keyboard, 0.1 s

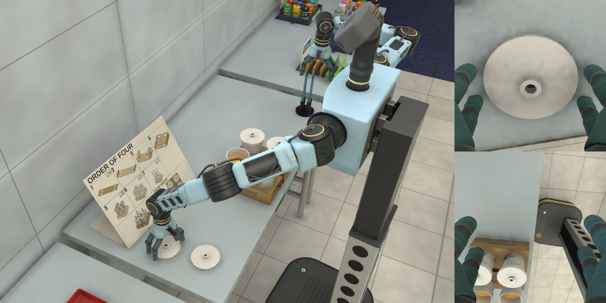R 374 989 1614, 0 100 0, 93 0 -36, 104, tips 18 -60 131, 19 60 131, -19 60 131, -19 -60 131. L -210 1301 985, 0 100 0, -73 0 -69, 104, tips 19 60 131, 19 -60 131, -19 -60 131, -19 60 131. Base. Camera 1325, 0 66 75, 100 0 0

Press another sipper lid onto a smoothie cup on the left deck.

R> x1 L> x1
